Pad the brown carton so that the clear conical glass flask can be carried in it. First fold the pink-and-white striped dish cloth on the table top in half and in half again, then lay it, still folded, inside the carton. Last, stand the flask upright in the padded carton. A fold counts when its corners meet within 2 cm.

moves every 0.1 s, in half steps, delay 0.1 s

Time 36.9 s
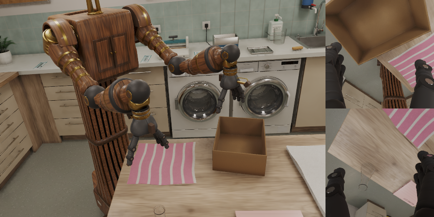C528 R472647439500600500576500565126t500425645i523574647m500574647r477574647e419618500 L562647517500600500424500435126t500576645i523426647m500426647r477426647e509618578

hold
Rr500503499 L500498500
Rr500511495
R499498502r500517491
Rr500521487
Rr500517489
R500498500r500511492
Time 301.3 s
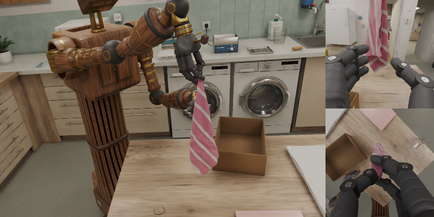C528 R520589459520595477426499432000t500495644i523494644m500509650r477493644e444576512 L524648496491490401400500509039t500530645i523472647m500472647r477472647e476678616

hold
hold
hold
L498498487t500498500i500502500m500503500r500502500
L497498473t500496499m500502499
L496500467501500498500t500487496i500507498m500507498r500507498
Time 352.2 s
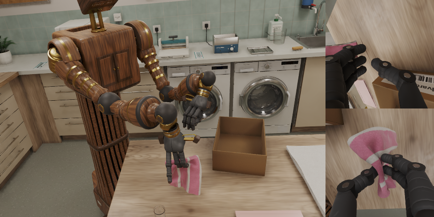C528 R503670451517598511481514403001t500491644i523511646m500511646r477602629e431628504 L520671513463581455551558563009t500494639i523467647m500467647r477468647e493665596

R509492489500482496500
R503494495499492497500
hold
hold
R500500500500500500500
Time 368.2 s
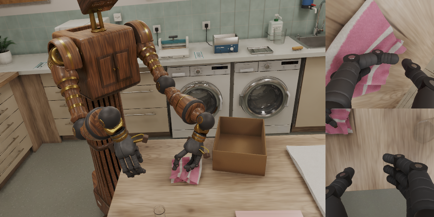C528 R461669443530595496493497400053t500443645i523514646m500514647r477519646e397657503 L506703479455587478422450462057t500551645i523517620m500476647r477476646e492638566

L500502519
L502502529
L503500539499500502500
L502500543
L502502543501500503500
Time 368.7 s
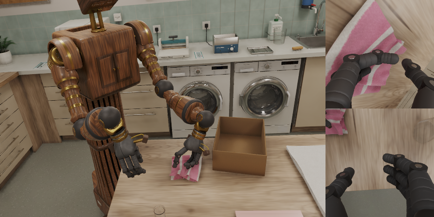C528 R461669443530595496493498400053t500443645i523514646m500514647r477519646e397657503 L506703485455586478422450463056t500551645i523517620m500477646r477477646e489647571

L502500543
L503500541
L503500541499500502500
L502500543
L501500542501500503500
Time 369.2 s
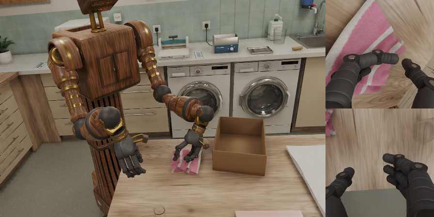C528 R461669443530595496493498400053t500443645i523514646m500514647r477519646e397657503 L507703497454586477423449463056t500551645i523517620m500477646r477477646e485659582

L502500540
L503502541
L503500541499500502500
L502500540
L502500540
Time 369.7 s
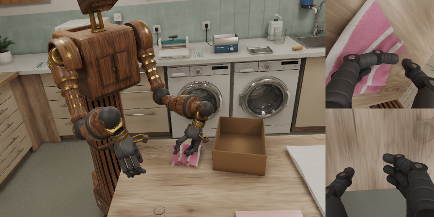C528 R461669443530595496493498400053t500443645i523514646m500514647r477519646e397657503 L508703509453585477424447463056t500551645i523517620m500477646r477477646e483666590

L503500541501502503500
L503500541
L502500540499500502500
L501500538
L502500532
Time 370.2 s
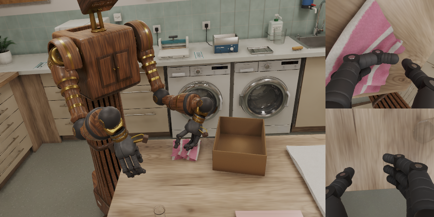C528 R461669443530595496493498400053t500443645i523514646m500514647r477519646e397657503 L509703520452584476424446463056t500551645i523517620m500477646r477477646e483671599

L503500523
L500500512
R500500500
hold
hold
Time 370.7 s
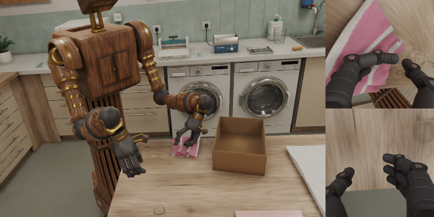C528 R461669443530595496493498400053t500443645i523514646m500514647r477519646e397657503 L509703524452584477424446463056t500551645i523517620m500477646r477477646e483672602

L500500500499500502500
L499500502
L501500505
L501500510
L500500519498500503500
L502500524
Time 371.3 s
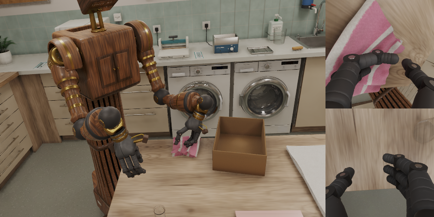C528 R461669443530595496493498400053t500443645i523514646m500514647r477519646e397657503 L509703525451584476425445464056t500551645i523517620m500477647r477477646e484672604

L503500527500500504500
L503500527499500506500
L501500526497500505500
L501500526498500503500
L501498522498500503500
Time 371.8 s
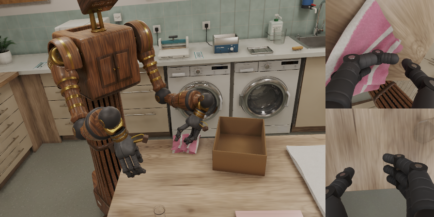C528 R461669443530595496493498400053t500443645i523514646m500514647r477519646e397657503 L510703532447581475427442464056t500551645i523517620m500477646r477477646e486674610

L503500515
L502500508
L501500503
hold
hold
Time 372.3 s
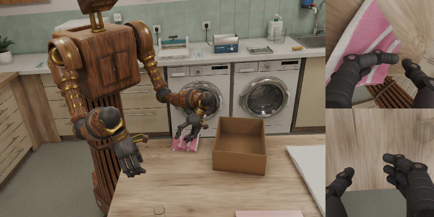C528 R461669443530595496493498400053t500443645i523514646m500514647r477519646e397657503 L510703535446580474428440465056t500551645i523517620m500477647r477477646e487675614

L499494502495500501500
L499488502492500502500
L501478505492502502500
L502470508491502504500
L501466510490502506500
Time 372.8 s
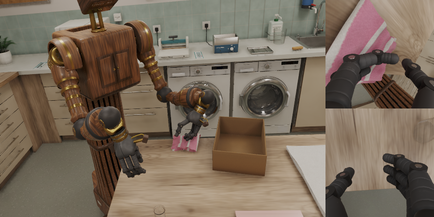C528 R461669443530595496493498400053t500443645i523514646m500514647r477519646e397657503 L511698536445577469429437470057t500551645i523517620m500476647r477476646e489675617

L500464512489502507500
L500466512490502506500
L501472510492502505500
L500484504
hold
